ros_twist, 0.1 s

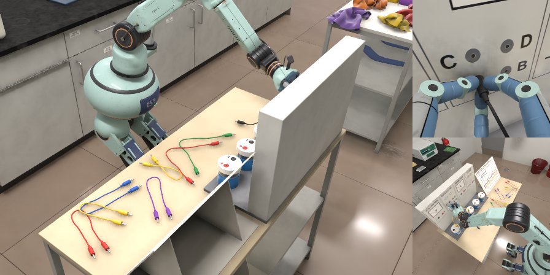R 733 -64 216, 89 -40 -22, -45 -67 -59, 7, tips 0 -12 144, 10 6 144, -10 6 144. Base. Camera 1004 -1303 984, -37 70 -61, 88 48 2

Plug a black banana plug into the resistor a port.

twist: {linear: {x: 0.012, y: 0.002, z: -0.001}, angular: {x: 0.00, y: 0.00, z: 0.00}}
gripper: {position: 0.003}
thumb: {thumb_x: 0.000, thumb_y: 0.000, thumb_z: 0.000}
index: {index_x: 0.000, index_y: 0.000, index_z: 0.000}
middle: {middle_x: 0.000, middle_y: 0.000, middle_z: 0.000}
cmd_vel: {linear: {x: 0.000, y: 0.000}, angular: {z: 0.00}}
